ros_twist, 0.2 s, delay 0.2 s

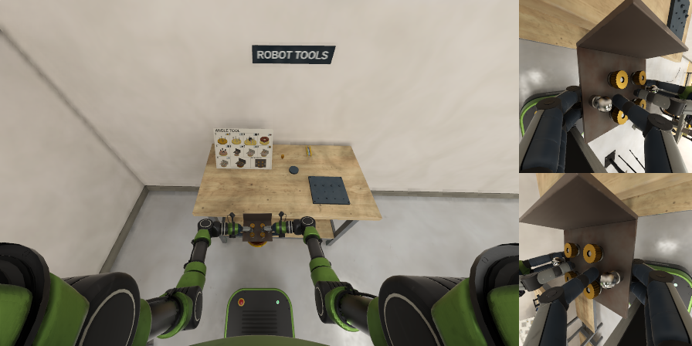R 446 -36 85, 12 63 -77, 7 -78 -63, 23, tips 0 -18 146, 12 24 149, -12 20 147. L 444 62 88, 18 -62 -77, -5 -78 62, 24, tips 0 18 145, 12 -25 149, -12 -20 147. Base. Head 0 52. Camera 112 0 1024, 62 0 -79, 0 -100 0

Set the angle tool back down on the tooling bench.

right_twist: {linear: {x: 0.000, y: 0.000, z: 0.000}, angular: {x: 0.00, y: 0.00, z: 0.00}}
right_gripper: {position: 0.008}
right_thumb: {thumb_x: 0.000, thumb_y: 0.000, thumb_z: 0.000}
right_index: {index_x: 0.000, index_y: 0.000, index_z: 0.000}
right_middle: {middle_x: 0.000, middle_y: 0.000, middle_z: 0.000}
left_twist: {linear: {x: 0.000, y: 0.000, z: 0.000}, angular: {x: 0.00, y: 0.00, z: 0.00}}
left_gripper: {position: 0.009}
left_thumb: {thumb_x: 0.000, thumb_y: 0.000, thumb_z: 0.000}
left_index: {index_x: 0.000, index_y: 0.000, index_z: 0.000}
left_middle: {middle_x: 0.000, middle_y: 0.000, middle_z: 0.000}
cmd_vel: {linear: {x: 0.130, y: 0.000}, angular: {z: 0.00}}
head: {pan: 0.00, tilt: 0.00}
